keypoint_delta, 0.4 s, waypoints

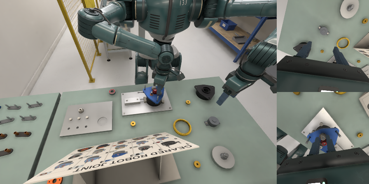R 107 493 438, 0 100 -1, -39 0 -92, 22. L 365 419 321, 1 100 1, -88 1 -47, 73. Base. Camera 605, -1 76 65, 100 1 0

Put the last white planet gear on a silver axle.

R454462493498500505498500494 L500500500 B500500500
